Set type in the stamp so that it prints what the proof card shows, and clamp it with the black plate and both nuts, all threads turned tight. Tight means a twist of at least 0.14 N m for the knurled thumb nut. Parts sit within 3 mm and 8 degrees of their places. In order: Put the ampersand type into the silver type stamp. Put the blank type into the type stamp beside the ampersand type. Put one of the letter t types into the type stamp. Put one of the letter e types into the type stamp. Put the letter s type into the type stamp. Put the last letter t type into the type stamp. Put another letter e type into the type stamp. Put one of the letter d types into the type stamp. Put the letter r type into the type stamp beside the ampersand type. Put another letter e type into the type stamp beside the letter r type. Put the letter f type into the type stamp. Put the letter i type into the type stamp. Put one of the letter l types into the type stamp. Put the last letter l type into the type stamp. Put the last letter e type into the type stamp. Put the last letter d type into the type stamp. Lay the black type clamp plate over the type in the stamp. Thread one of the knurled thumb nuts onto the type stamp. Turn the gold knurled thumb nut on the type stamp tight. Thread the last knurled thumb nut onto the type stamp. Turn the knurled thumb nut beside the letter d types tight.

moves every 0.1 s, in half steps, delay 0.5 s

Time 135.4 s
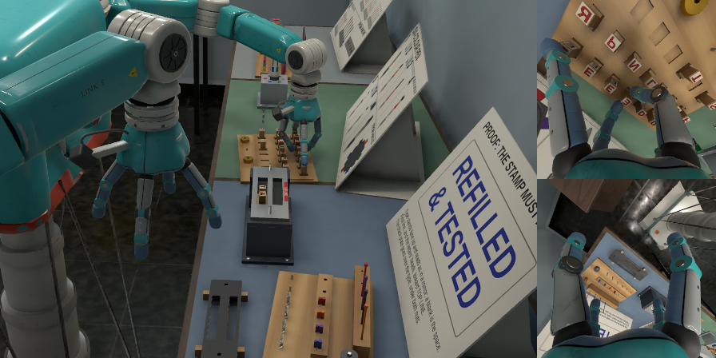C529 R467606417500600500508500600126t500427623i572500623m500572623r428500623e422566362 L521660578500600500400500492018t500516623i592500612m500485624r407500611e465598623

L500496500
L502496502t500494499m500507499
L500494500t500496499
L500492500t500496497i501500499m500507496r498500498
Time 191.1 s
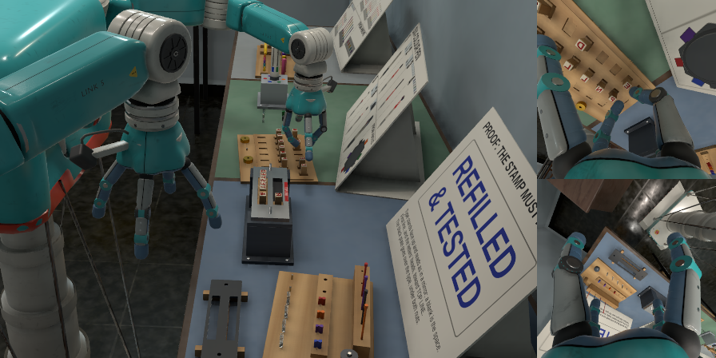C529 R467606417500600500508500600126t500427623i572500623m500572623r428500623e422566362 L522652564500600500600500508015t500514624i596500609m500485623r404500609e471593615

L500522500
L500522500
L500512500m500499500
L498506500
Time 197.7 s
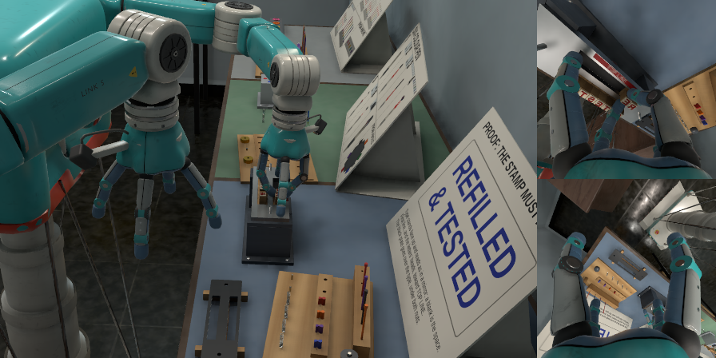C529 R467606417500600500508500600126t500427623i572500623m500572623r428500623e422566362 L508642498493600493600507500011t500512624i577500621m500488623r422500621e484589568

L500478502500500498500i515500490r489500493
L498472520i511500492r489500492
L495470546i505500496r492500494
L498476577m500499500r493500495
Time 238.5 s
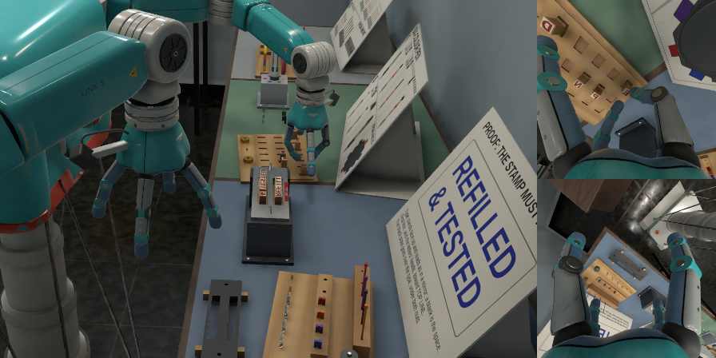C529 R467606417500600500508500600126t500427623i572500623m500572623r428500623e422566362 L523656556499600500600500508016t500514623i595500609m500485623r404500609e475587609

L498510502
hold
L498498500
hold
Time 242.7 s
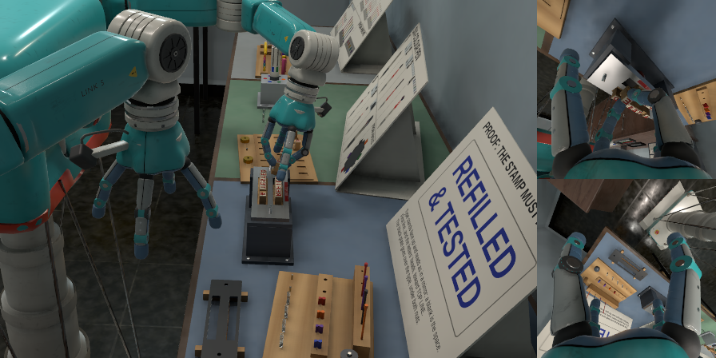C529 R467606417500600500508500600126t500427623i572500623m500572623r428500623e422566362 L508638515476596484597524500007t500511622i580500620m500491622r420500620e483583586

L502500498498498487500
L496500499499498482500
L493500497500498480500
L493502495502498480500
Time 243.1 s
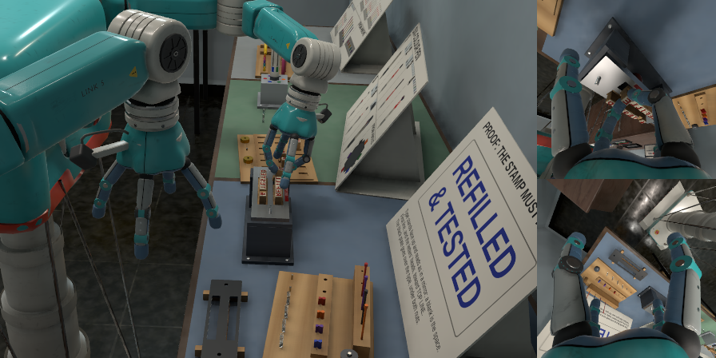C529 R467606417500600500508500600126t500427623i572500623m500572623r428500623e422566362 L509640514476596485597524502007t500511622i580500620m500491622r420500620e484584584

L493502495501498486500
L495498493500500492500
L497498495
hold
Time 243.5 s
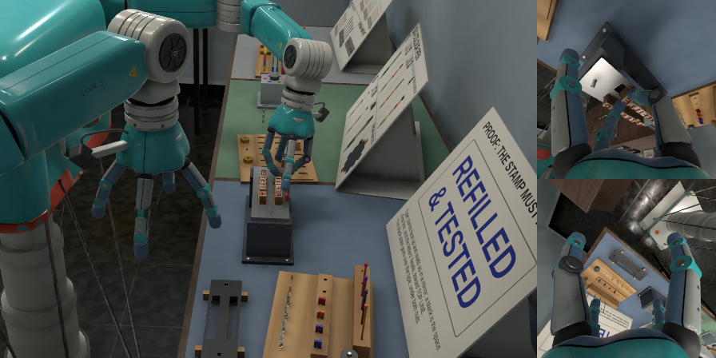C529 R467606417500600500508500600126t500427623i572500623m500572623r428500623e422566362 L509641513488598484599513503007t500511622i580500620m500490622r420500620e483583587

hold
L498496500500500502500t500494496m500508496r501500500
Lt500498499m500503499
L498496498500500502500t500501500m500499500r499500500
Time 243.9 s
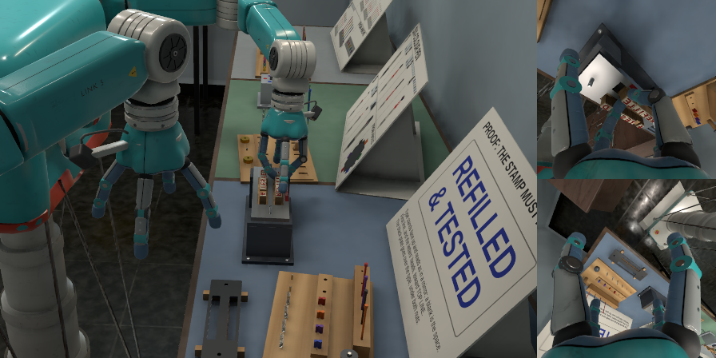C529 R467606417500600500508500600126t500427623i572500623m500572623r428500623e422566362 L508642512495599484600506504007t500511622i580500620m500490622r420500620e483582587

L498496498500500502500t500502500m500498500r499500500
L498496500500500502500t500502500m500498500
L498494500500500502500
L500490500
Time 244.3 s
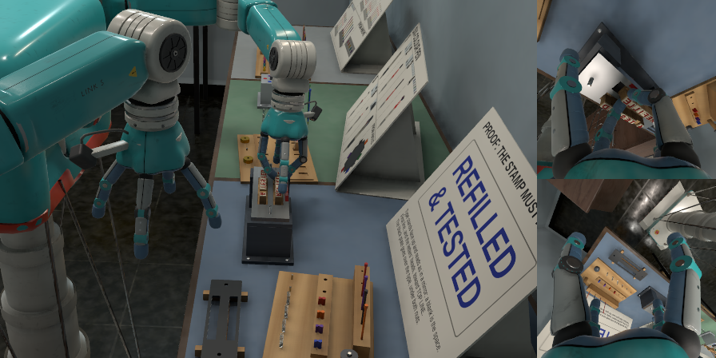C529 R467606417500600500508500600126t500427623i572500623m500572623r428500623e422566362 L508642512494599484600506504008t500511622i580500620m500490622r421500621e483582587

L500488500i506500496m500498500r494500496
L498482502i510500494m500498500r489500493
L499478504500500498500t500501500i511500493m500498500r488500492
L501472518i510500493m500498500
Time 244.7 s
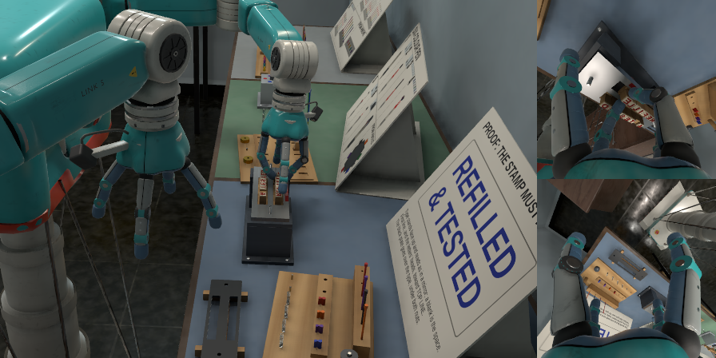C529 R467606417500600500508500600126t500427623i572500623m500572623r428500623e422566362 L508642512493598484600508504012t500514623i580500620m500488623r420500620e483583587

L504468542r495500496
L509472571502498498500i504500496r496500496
L512482590504498499500i504500497
L514492600506500499500i503500497r497500497
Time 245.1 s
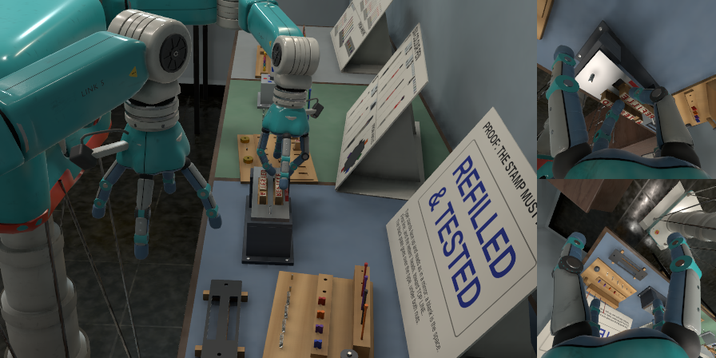C529 R467606417500600500508500600126t500427623i572500623m500572623r428500623e422566362 L509639512493598484600508504015t500514623i588500615m500486623r411500615e483581587

L513498602507500497500i502500498
L515498603507498497500i503500497r497500497
L517494603507498497500i502500498
L519496603507500497500i502500498
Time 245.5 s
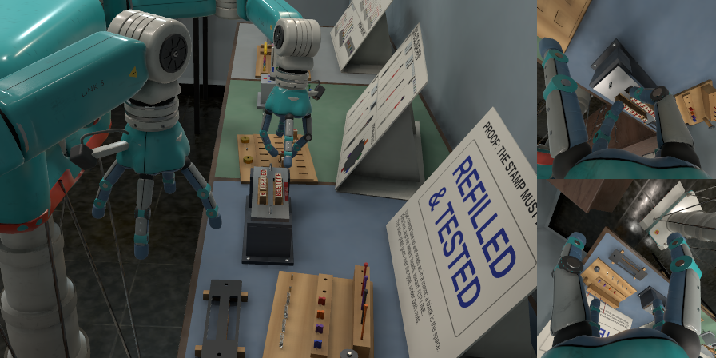C529 R467606417500600500508500600126t500427623i572500623m500572623r428500623e422566362 L510634524494599485600507505016t500515623i593500611m500485623r407500612e481578594

L517500605509498498500
L515500603509498498500i502500498
L514504600507498497500i502500498e466492542
L513520594507498497500e471496533
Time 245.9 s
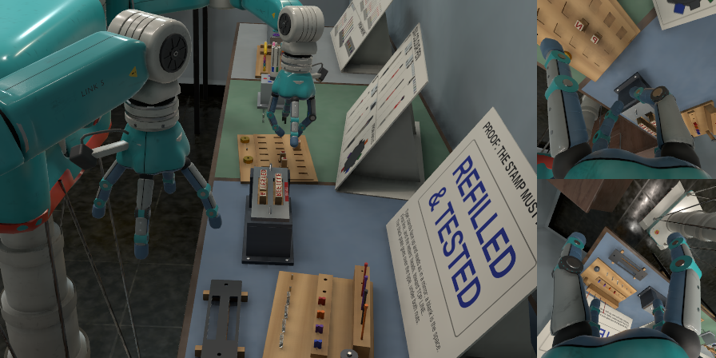C529 R467606417500600500508500600126t500427623i572500623m500572623r428500623e422566362 L514634549496599490600504506017t500515623i592500612m500485623r408500612e473576612

L512538588507500497500
L510558563505500497500
L507572538505498497500i504500497
L503568517
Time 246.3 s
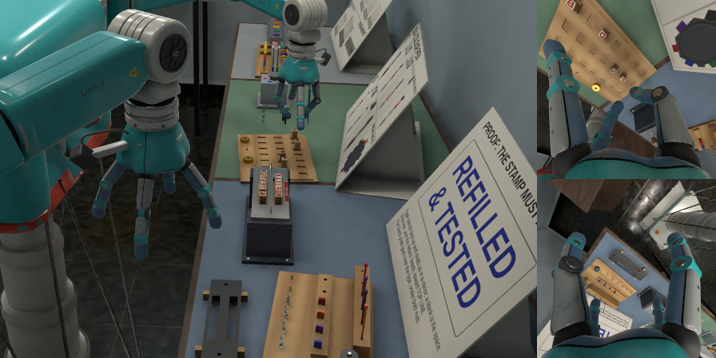C529 R467606417500600500508500600126t500427623i572500623m500572623r428500623e422566362 L518635569498600495600503507017t500515623i591500613m500485623r409500613e467576620

L501550504
L500526500i503500497
L498506500i503500497
Li503500497
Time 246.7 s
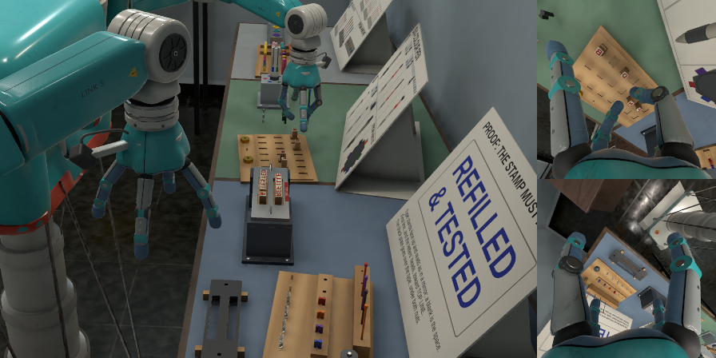C529 R467606417500600500508500600126t500427623i572500623m500572623r428500623e422566363 L520647586500600500600500508017t500515623i590500614m500485623r409500613e462579627

hold
hold
hold
L498508500
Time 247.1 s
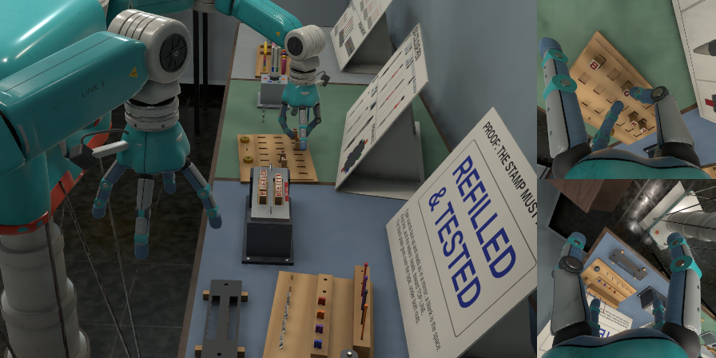C529 R467606417500600500508500600126t500427623i572500623m500572623r428500623e422566363 L521655586500600500600500508017t500515623i593500612m500485623r409500613e463583626

L498520500
L498520500
L500512500
L500504500
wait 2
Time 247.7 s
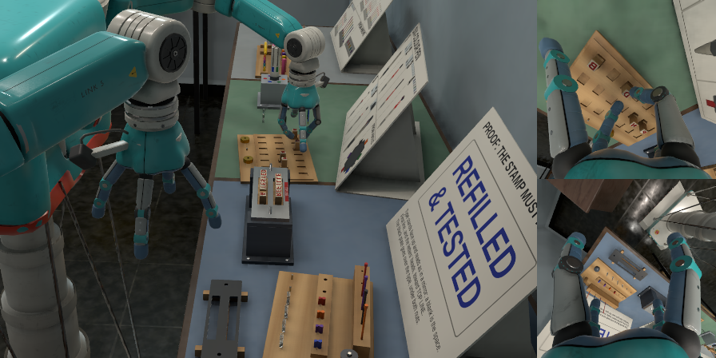C529 R467606417500600500508500600126t500427623i572500623m500572623r428500623e422566363 L521657586500600500600500508017t500515623i593500611m500485623r409500613e463584626

Lt500497501m500503501r495500496
L498498500t500496501m500504501
Lt500496500m500505500
Lt500494500m500506500
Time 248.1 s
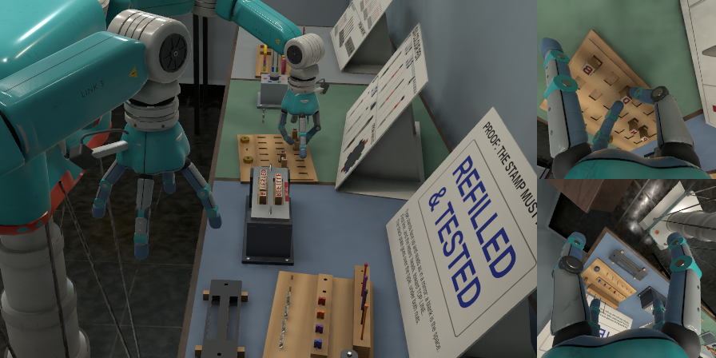C529 R467606417500600500508500600126t500427623i572500623m500572623r428500623e422566363 L521660586500600500600500508017t500515623i593500611m500485623r409500613e463585626

Lt500497500
Lt500496498i503500498m500506497
Lt500493495i501500499m500511493r502500502
Lt500490493i497500502m500515490r506500505
Lt500491494i495500504r507500506
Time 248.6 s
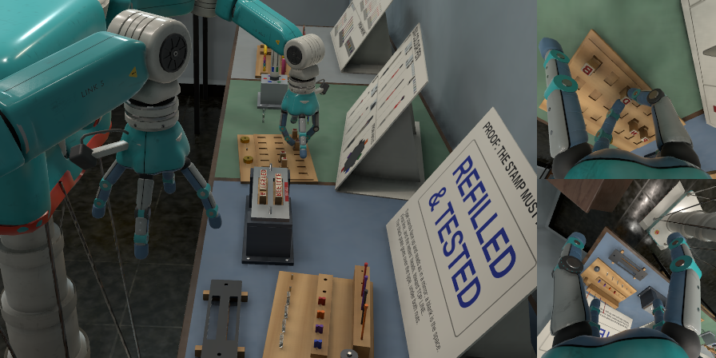C529 R467606417500600500508500600126t500427623i572500623m500572623r428500623e422566363 L521660586500600500600500508010t500511624i593500611m500488624r404500609e463585626

Lt500490495i495500504m500514492r506500505
L500494500i495500504r505500504
Li494500504r505500503
L498490500
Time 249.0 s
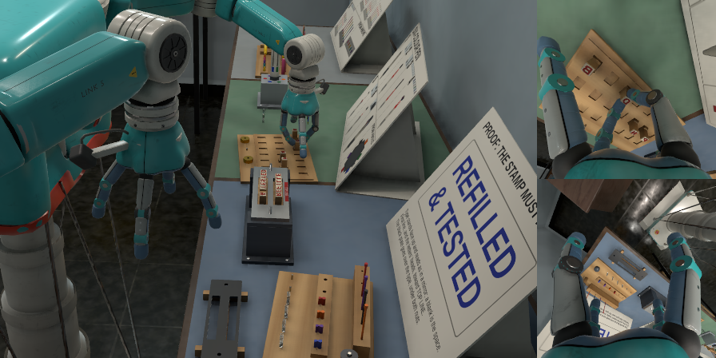C529 R467606417500600500508500600126t500427623i572500623m500572623r428500623e422566363 L521660586500600500600500508008t500510623i594500611m500489623r405500610e463585626

L498474502i495500503r502500501
L498452502i495500503r505500503
L498426498498502502500i495500503r506500503
L498408491497502506500
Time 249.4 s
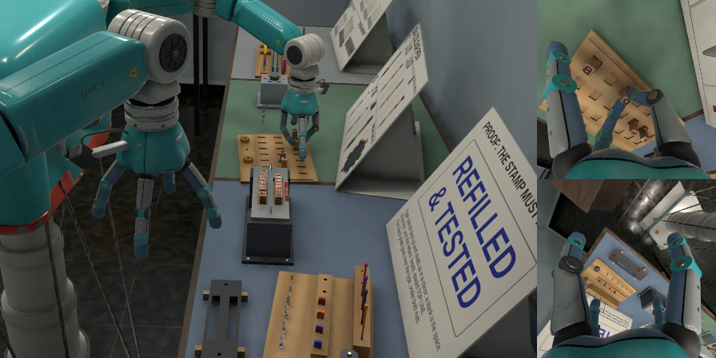C529 R467606417500600500508500600126t500427623i572500623m500572623r428500623e422566363 L521660586500600500600500508007t500510623i588500615m500490623r412500615e463585626

L493408470497502507500
L486416442494502509500i498500501m500513493r504500502
L481438417494504511500
L479462405494504511500
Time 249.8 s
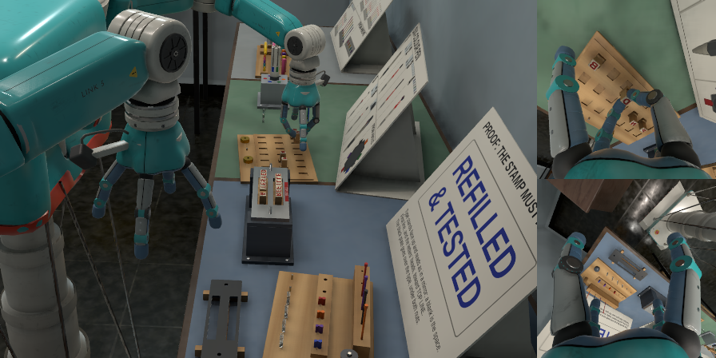C529 R467606417500600500508500600126t500427623i572500623m500572623r428500623e422566363 L521653586500600500600500508007t500510623i582500619m500490623r417500618e463583626

L481484399492504511500e538494450
L481494397492504511500e536500448
L481498395492504511500
L481498395492502511500
